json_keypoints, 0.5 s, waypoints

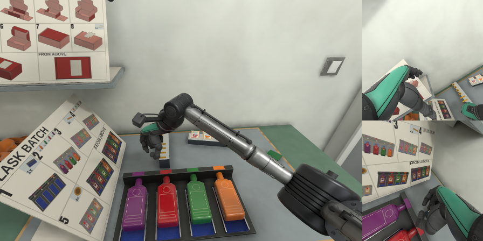R 537 49 135, -19 10 -98, 81 57 -10, 6, tips 18 31 105, 19 60 106, 6 43 73, -10 40 65, -21 39 58. L 560 80 572, 22 0 -98, -98 0 -22, 96, tips 15 12 123, 21 -106 124, 4 -106 125, -13 -107 122, -28 -104 102. Base. Head -6 29. Camera 116 -9 527, 84 -9 -53, -10 -99 1
{"right": {"points": [559.2, 36.5, 251.8, 526.3, 41.1, 135.8, 547.6, 56.0, 133.3], "thumb": [17.9, 30.6, 105.3], "index": [18.5, 60.0, 106.1], "middle": [6.2, 43.4, 73.2], "ring": [-9.8, 40.5, 65.0], "little": [-21.2, 39.0, 58.4]}, "left": {"points": [534.2, 80.3, 689.1, 503.7, 80.3, 559.4, 616.9, 79.9, 584.6], "thumb": [15.0, 12.0, 123.1], "index": [21.1, -105.7, 124.2], "middle": [4.0, -106.2, 125.3], "ring": [-12.5, -106.9, 121.5], "little": [-28.1, -104.4, 102.2]}, "base": [0.0, 0.0, 0.000], "head": [-0.101, 0.501]}

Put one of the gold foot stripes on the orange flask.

{"right": {"points": [596.2, 21.9, 245.8, 579.9, 23.6, 126.0, 609.2, 24.6, 125.6], "thumb": [17.7, 29.6, 106.3], "index": [17.7, 64.4, 107.5], "middle": [6.2, 43.4, 74.2], "ring": [-9.8, 40.5, 66.0], "little": [-21.2, 38.9, 59.4]}, "left": {"points": [534.1, 80.2, 689.2, 503.6, 80.2, 559.5, 616.8, 79.8, 584.7]}, "base": [0.1, 0.0, 0.001]}
